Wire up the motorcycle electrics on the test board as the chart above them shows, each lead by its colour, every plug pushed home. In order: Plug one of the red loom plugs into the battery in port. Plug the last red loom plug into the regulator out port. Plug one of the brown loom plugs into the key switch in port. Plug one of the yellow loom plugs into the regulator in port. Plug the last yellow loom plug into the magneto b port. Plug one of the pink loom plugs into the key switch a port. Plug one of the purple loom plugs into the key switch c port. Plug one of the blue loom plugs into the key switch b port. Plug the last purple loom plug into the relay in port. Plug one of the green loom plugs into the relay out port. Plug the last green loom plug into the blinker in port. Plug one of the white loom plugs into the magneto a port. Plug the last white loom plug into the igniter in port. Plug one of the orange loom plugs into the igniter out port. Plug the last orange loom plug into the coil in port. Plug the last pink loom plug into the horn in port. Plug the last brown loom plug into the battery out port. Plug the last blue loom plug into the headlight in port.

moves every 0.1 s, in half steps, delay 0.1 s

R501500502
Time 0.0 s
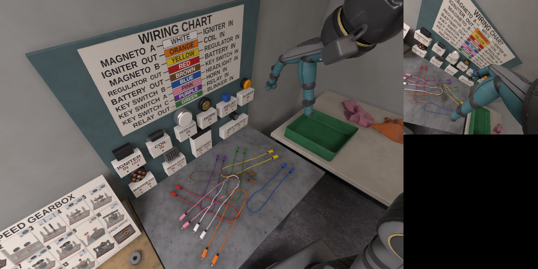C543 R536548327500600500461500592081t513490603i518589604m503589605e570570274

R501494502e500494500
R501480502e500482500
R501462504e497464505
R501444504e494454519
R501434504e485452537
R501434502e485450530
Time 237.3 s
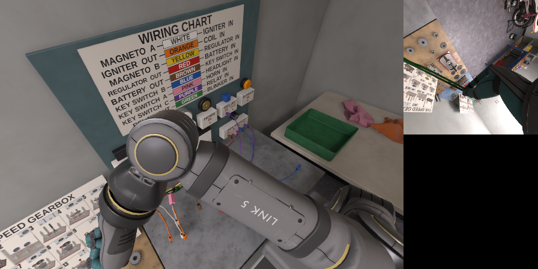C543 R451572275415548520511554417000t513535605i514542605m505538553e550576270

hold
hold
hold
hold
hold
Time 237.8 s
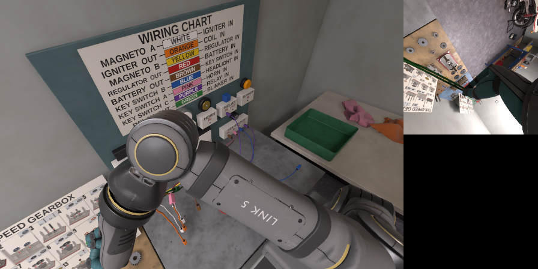C543 R451572275415548520511554417000t513535605i514542605m505538553e550576270

hold
hold
hold
hold
hold
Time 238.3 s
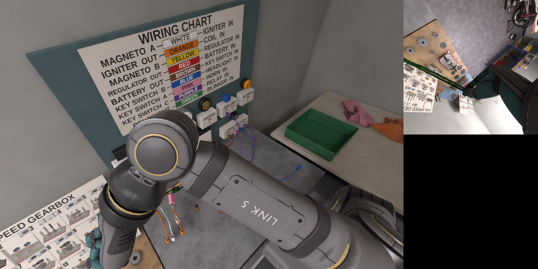C543 R451572275415548520511554417000t513535605i514542605m505538553e550576270

hold
hold
hold
hold
hold
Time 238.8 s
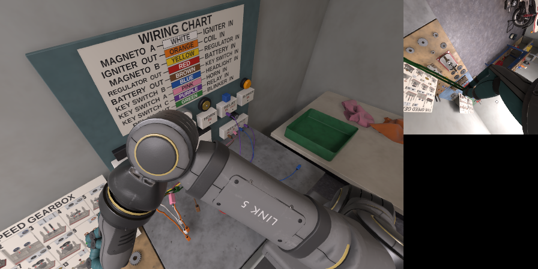C543 R451572275415548520511554417000t513535605i514542605m505538553e550576270

hold
hold
hold
hold
hold
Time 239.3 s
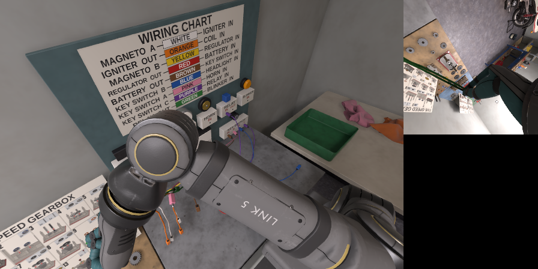C543 R451572275415548520511554417000t513535605i514542605m505538553e550576270

hold
hold
hold
hold
hold
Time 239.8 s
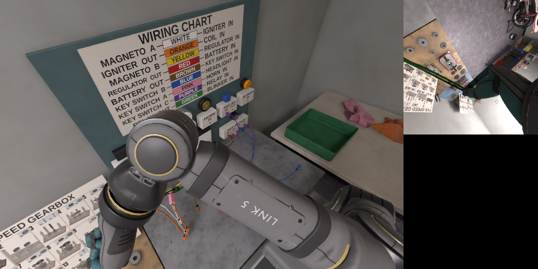C543 R451572275415548520511554417000t513535605i514542605m505538553e550576270

hold
hold
hold
hold
hold
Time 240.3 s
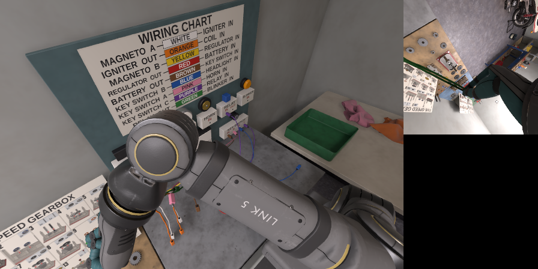C543 R451572275415548520511554417000t513535605i514542605m505538553e550576270

hold
hold
hold
hold
hold
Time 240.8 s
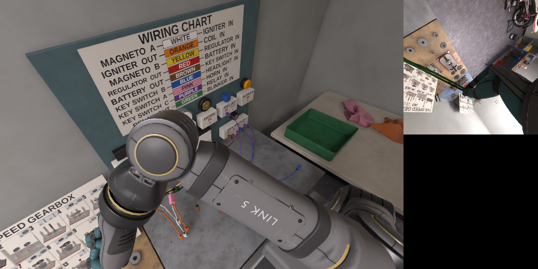C543 R451572275415548520511554417000t513535605i514542605m505538553e550576270

hold
hold
hold
hold
hold
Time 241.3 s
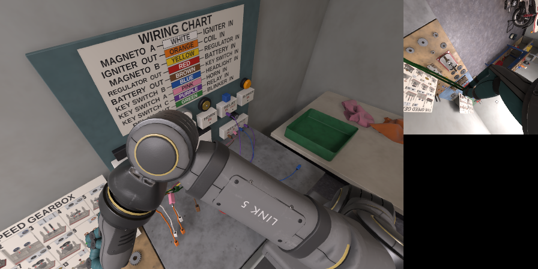C543 R451572275415548520511554417000t513535605i514542605m505538553e550576270

hold
hold
hold
hold
hold
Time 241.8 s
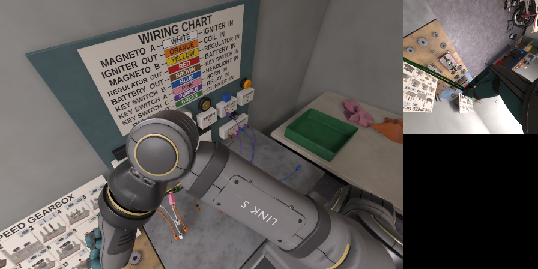C543 R451572275415548520511554417000t513535605i514542605m505538553e550576270

hold
hold
hold
hold
hold
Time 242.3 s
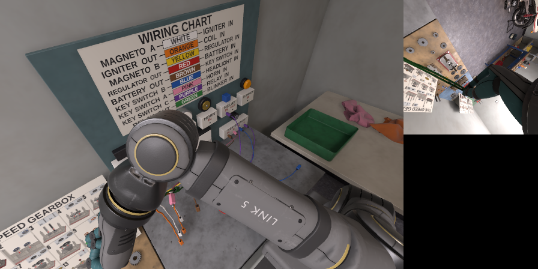C543 R451572275415548520511554417000t513535605i514542605m505538553e550576270

hold
hold
hold
hold
hold
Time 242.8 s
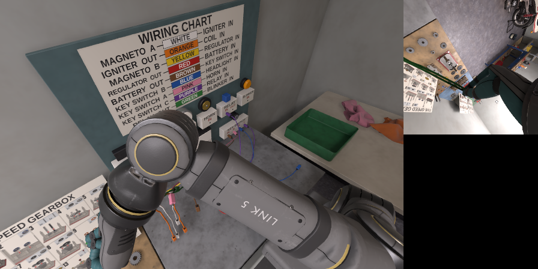C543 R451572275415548520511554417000t513535605i514542605m505538553e550576270

hold
hold
hold
hold
hold
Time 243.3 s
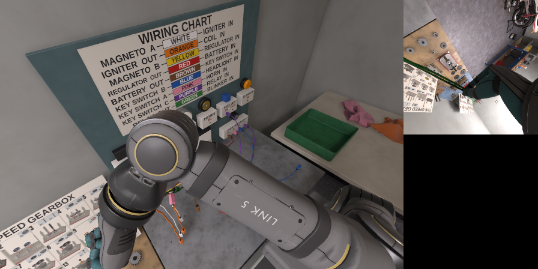C543 R451572275415548520511554417000t513535605i514542605m505538553e550576270

hold
hold
hold
hold
hold
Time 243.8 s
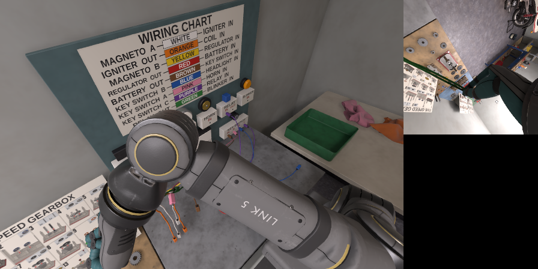C543 R451572275415548520511554417000t513535605i514542605m505538553e550576270

hold
hold
hold
hold
hold
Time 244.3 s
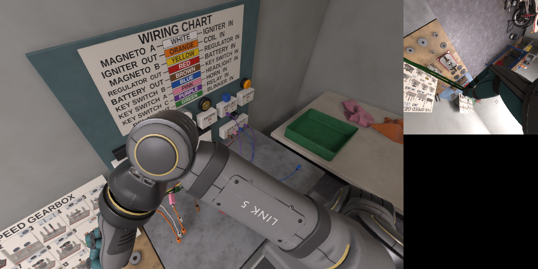C543 R451572275415548520511554417000t513535605i514542605m505538553e550576270

hold
hold
hold
hold
hold
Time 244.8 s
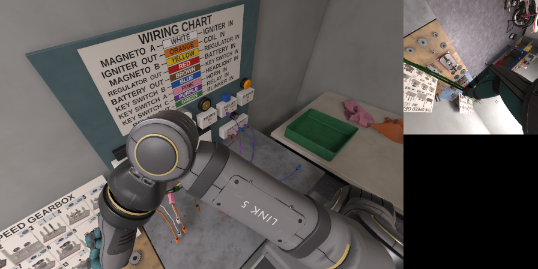C543 R451572275415548520511554417000t513535605i514542605m505538553e550576270

hold
hold
hold
hold
hold
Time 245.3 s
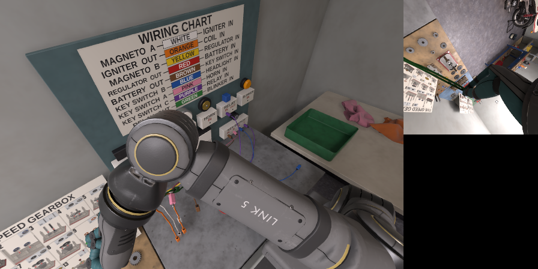C543 R451572275415548520511554417000t513535605i514542605m505538553e550576270

hold
hold
hold
hold
hold
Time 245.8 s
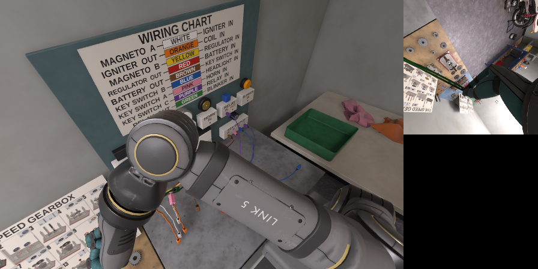C543 R451572275415548520511554417000t513535605i514542605m505538553e550576270

hold
hold
hold
hold
hold
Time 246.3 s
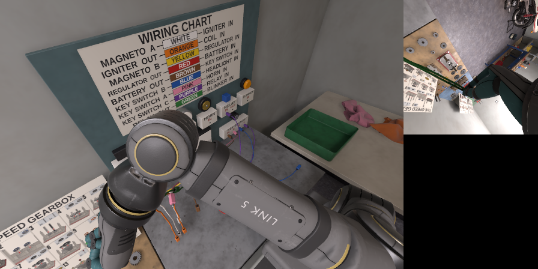C543 R451572275415548520511554417000t513535605i514542605m505538553e550576270

hold
hold
hold
hold
hold
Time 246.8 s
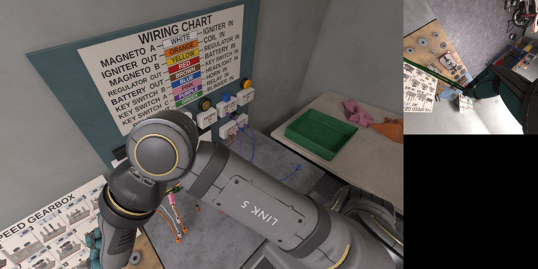C543 R451572275415548520511554417000t513535605i514542605m505538553e550576270

hold
hold
hold
R509506510502504499500
R515514520503508495500
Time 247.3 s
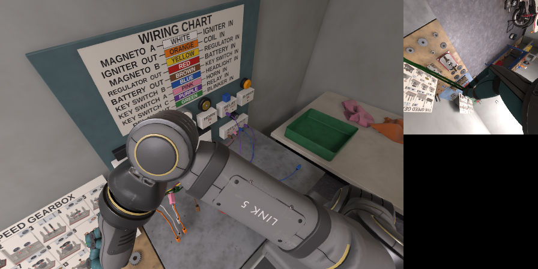C543 R451572275415548520511554417000t513535605i514542605m505538553e550576270

R524526534503512491500
R529534543504514488500
R533538550504516486500
R536540551506518485500
R533538550504518486500e504514480
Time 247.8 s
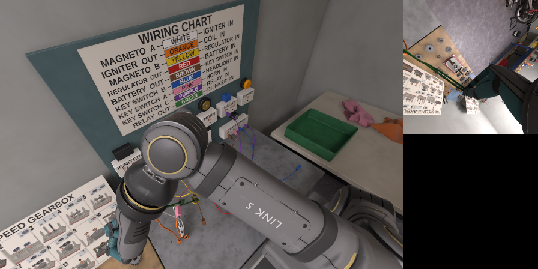C543 R456577281419552527508555417000t513535605i514542605m505538553e552577267

R530536545504516486500
R523530539503512489500
R519524532503510489500
R514514523
hold
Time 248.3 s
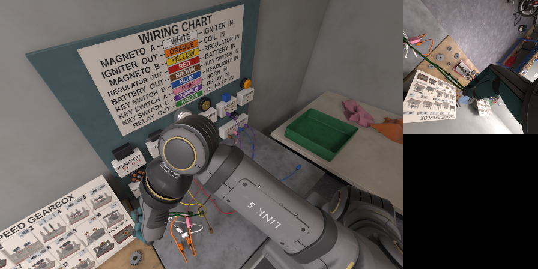C543 R461584289427558536505557418000t513535605i514542605m505538553e553579263

hold
hold
hold
hold
hold
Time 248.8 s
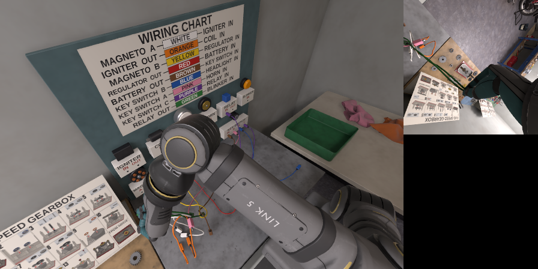C543 R462585291428559537505557418000t513535605i514542605m505538553e553579263

hold
hold
hold
hold
hold
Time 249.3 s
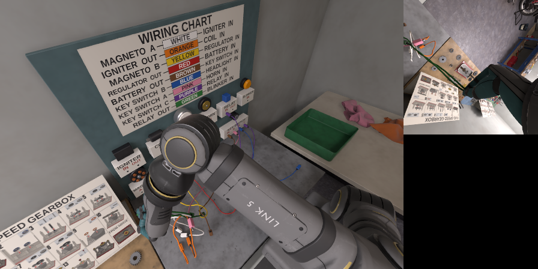C543 R462585291428559537505557418000t513535605i514542605m505538553e553579263

hold
hold
hold
hold
R493510511502500499500
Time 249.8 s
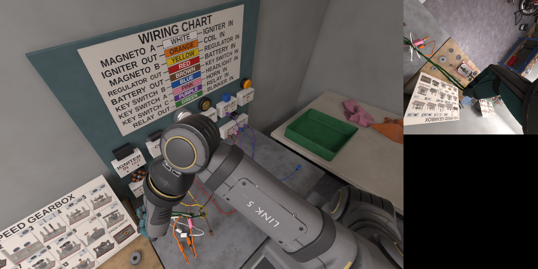C543 R462585291428559537505557418000t513535605i514542605m505538553e553579263

R486522521504498499500i506471482
R480538534507496496500
R476546542509496495500
R473554551511494494500
R473558557513494494500
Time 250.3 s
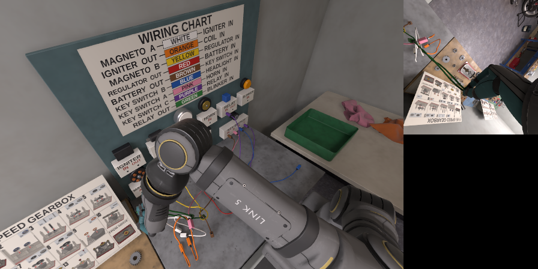C543 R460590295429559538507559420000t513535605i514542605m505538553e550581264

R475560565515494493500
R476560569515494493500
R480556572515494493500
R481554576516492491500
R483550577516492491500
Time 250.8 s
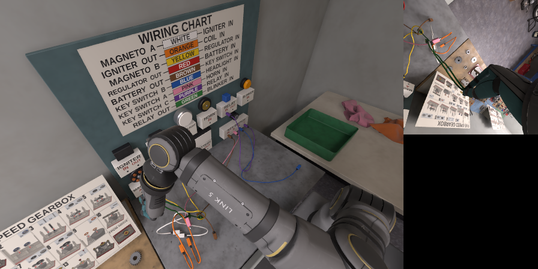C543 R454602307430559540513566426000t513535605i514542605m505538553e543585268

R485548581516492491500
R487544582516492491500
R488540584516492491500
R493534587516494491500
R496530590516494491500
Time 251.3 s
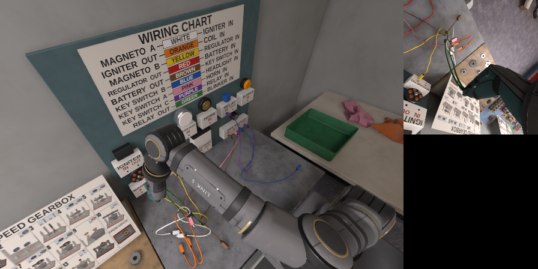C543 R451612323432559543522573435000t513535605i514542605m505538553e536588276

R503526592516494491500
R509524592516492491500
R519520589514492491500e478518537
R529516587514492491500
R542512581516494491500
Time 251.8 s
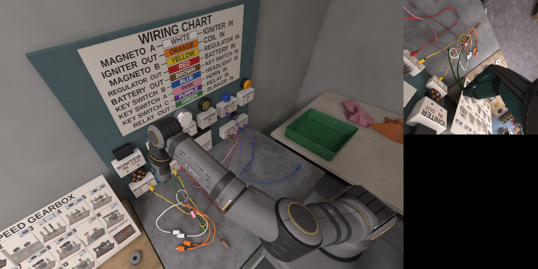C543 R452618341434559546530577444000t513535605i514542605m505538553e531591285

R551510578516494491500
R560506573516494491500
R565506569513494489500
R568504566511494490500
R570504565511494490500
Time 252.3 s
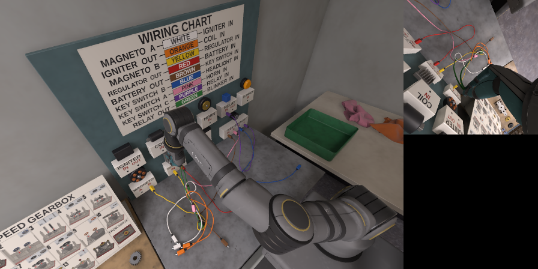C543 R462620356435559549538580454000t513535605i514542605m505538553e530593287

R569502563512494492500
R571500561512496492500
R568498551510496492500
R563498544510496492500e498502501
R556498534508496493500
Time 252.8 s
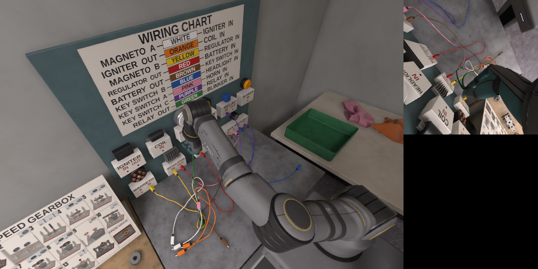C543 R476620368437559551544581462000t513535605i514542605m505538553e530592287

R546498525
R530498515
R518498509501500497500
hold
hold
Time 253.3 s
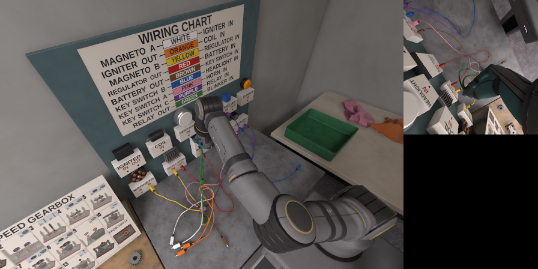C543 R484620373438559552548581466000t513535605i514542605m505538553e530592287

hold
hold
hold
hold
hold
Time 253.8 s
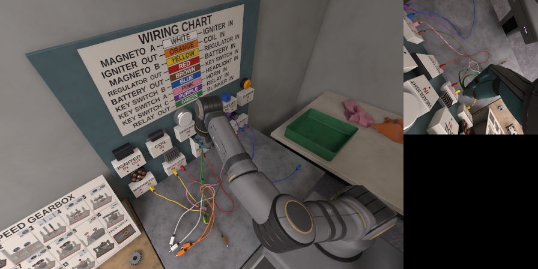C543 R484620373438559552548581466000t513535605i514542605m505538553e530592287

R506488494499502504500
R511476484498506507500
R518460473496508512500
R522450465494510515500
R528442463494512519500
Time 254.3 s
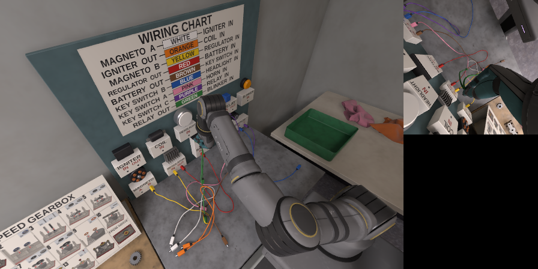C543 R485617370438558553545582464000t513535605i514542605m505538553e531591285

R531436460492514520500
R534430461492514521500
R532426462490514522500
R531424467490514522500
R532424470490514522500e527478479
